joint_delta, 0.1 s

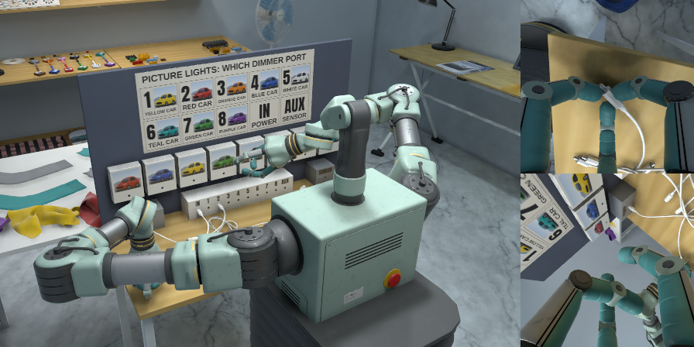R joints 112 41 -103 137 -156 57 130, 487 -11 261, 64 62 -45, -76 52 -38, 34, tips 0 29 103, 20 11 147, -20 12 146. L joints 82 66 -91 122 -129 102 64, 394 328 11, 0 0 -100, 77 64 0, 14, tips 0 16 132, 12 -7 132, -13 -7 132. Torso joints 281. Base. Camera -667 623 924, 76 -45 -47, -51 -86 0

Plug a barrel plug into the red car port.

R500500500500499500500499t500500500i500500500m500500500 L515499503504502520499486t500498499i499502499m502502499 B500500500
